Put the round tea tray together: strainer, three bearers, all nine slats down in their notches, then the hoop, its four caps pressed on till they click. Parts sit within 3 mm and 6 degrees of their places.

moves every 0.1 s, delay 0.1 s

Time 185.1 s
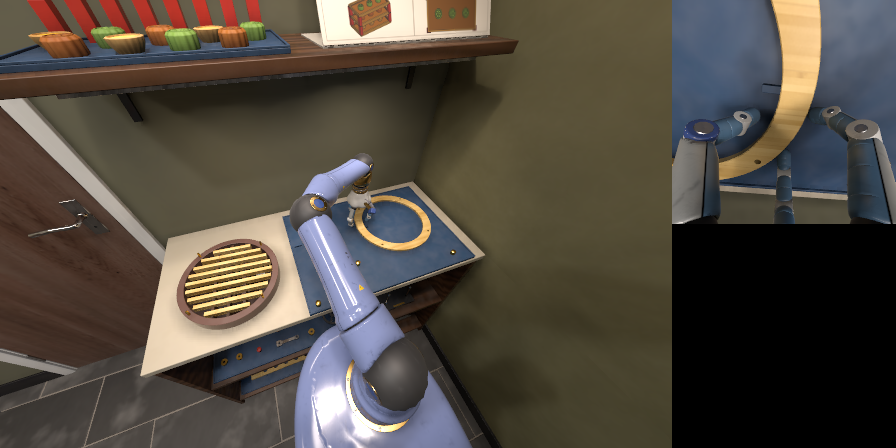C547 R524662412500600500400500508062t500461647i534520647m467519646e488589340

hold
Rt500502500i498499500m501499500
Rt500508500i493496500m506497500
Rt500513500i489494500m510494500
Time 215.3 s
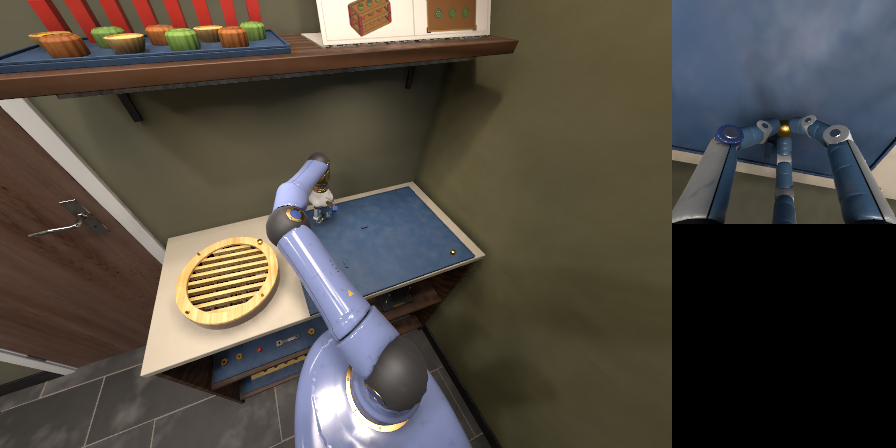C547 R488661412500600500400500493011t500486646i513507646m489507646e476591332

R499483499
R497471493e497488493
R494463486
R488463473
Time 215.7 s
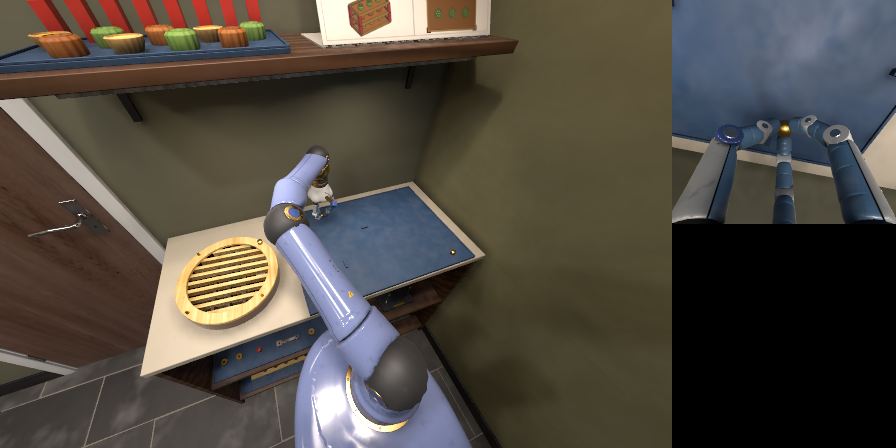C547 R487650410500600500400500493011t500486646i513507646m489507646e475586329

R483468462
R478477454e476477457
R477485451e476482453
R477492450e479485452
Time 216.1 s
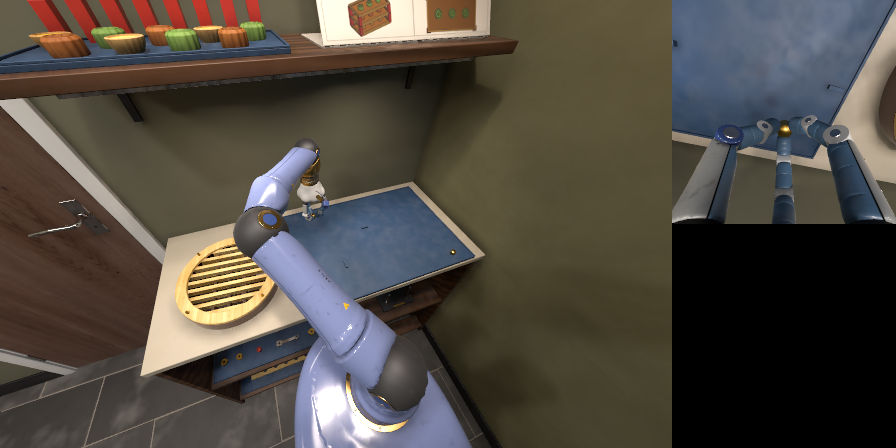C547 R479640392499600501400499493011t500487646i513507646m489506646e466575311

R476496449e482487451
R476499448e485489450
R477500448e488491450
R477500448e491492450
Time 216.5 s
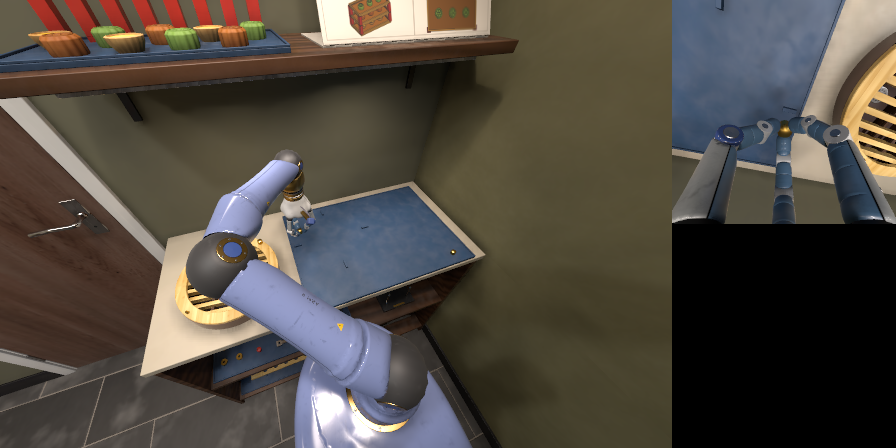C547 R469639371499600501400499493011t500487646i513507646m489506646e459570290

R476500448e493494449
R476501449e496496450
R476501449e499498450
R476501448e502500450
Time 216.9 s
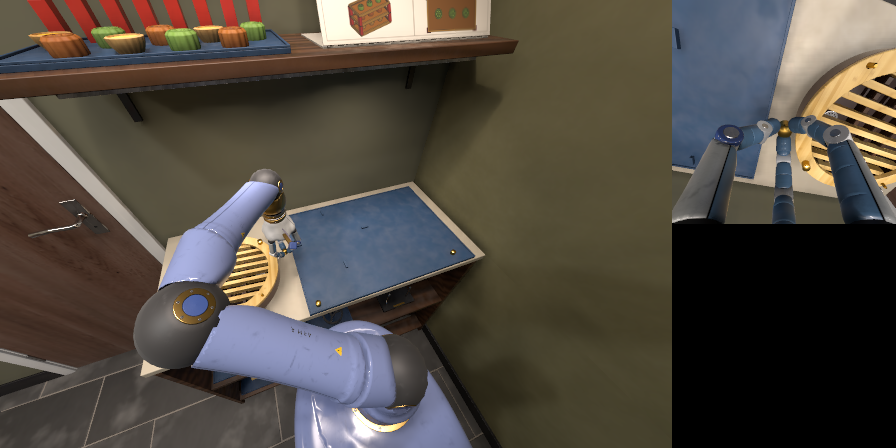C547 R459640350499600501400499493011t500487646i513507646m489506646e457568269

R476502448e504502451
R477504450e506504453
R479507454e507505458
R485513467m513494492e504507471
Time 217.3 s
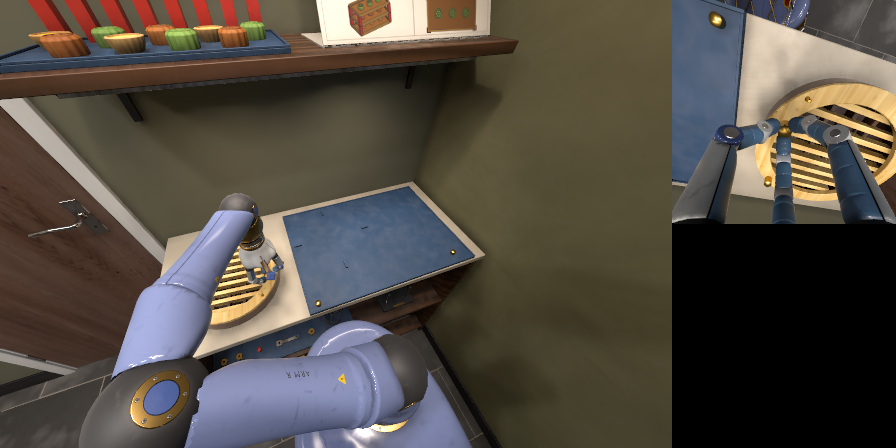C547 R450641330499600501400499493011t500487646i513507646m489506646e460569249

R492516482e500507486
R496512493
R499505498
R500501500
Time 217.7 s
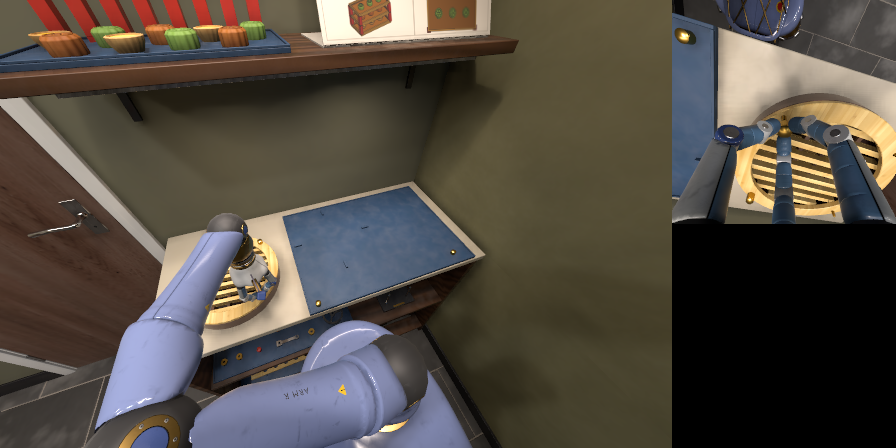C547 R447646325500600500400500493011t500487646i513507646m489506646e460571245

hold
hold
hold
R501503501499500500500
R501506502i486492492m513494494
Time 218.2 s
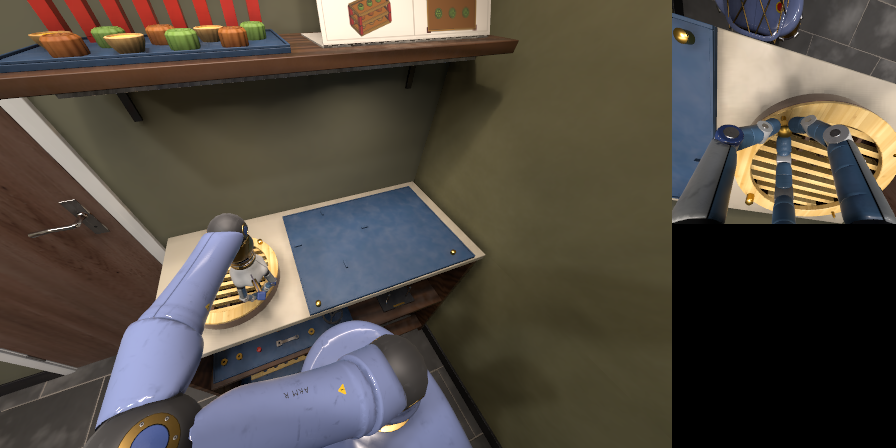C547 R447646325500600499400500493011t500487646i513507646m489506646e459571246

R500507502499501500500
R500506500
R500505500
R500503500
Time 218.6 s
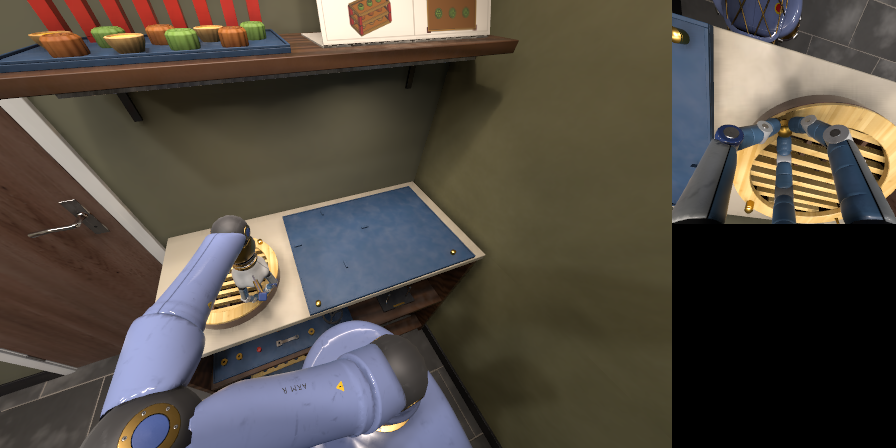C547 R447649325500600499400500494011t500487646i513507646m489507647e458572247

R500502500
hold
hold
hold
hold
